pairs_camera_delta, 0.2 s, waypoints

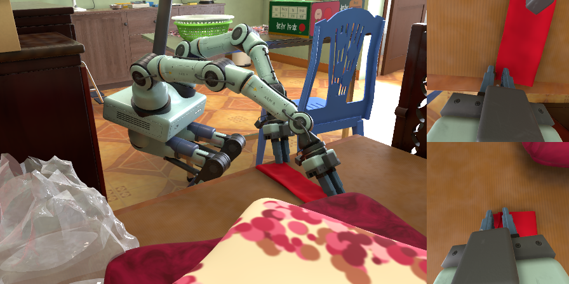R 343 148 1044, 41 90 -16, -79 26 -55, 23. L 233 59 1267, 14 99 -1, -88 12 -45, 20. Camera 574, -3 -92 -39

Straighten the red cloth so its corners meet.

R: position x=+0 y=+3 z=+1 rotation rx=+0.1 ry=+0.0 rz=+0.1 | L: position x=+0 y=+2 z=+1 rotation rx=-0.1 ry=+0.0 rz=+0.0
